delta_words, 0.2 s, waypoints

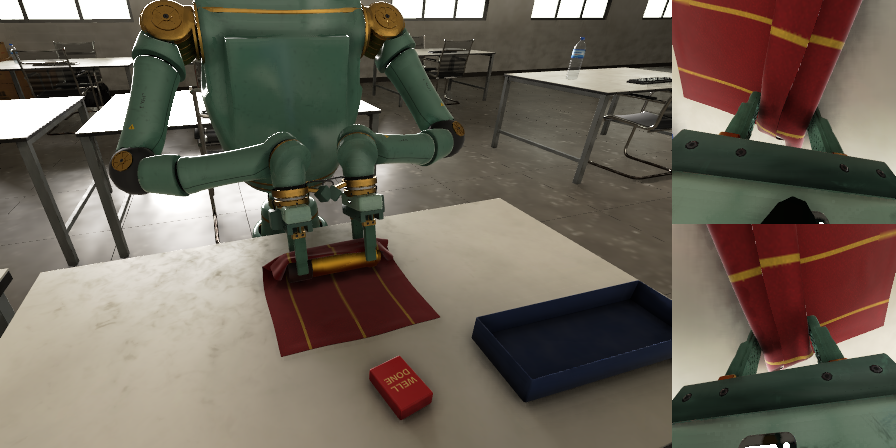R -74 425 607, 9 96 -27, 30 -29 -91, 54. L 59 423 650, 9 96 -28, -30 29 91, 54. Base. Camera 461, 0 48 87, 100 0 0

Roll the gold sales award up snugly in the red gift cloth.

R left 1 up 2 away 3 tipaway 12 tipleft 4 close 3 L left 1 up 3 away 3 tipaway 12 tipleft 4 close 3 B500500500
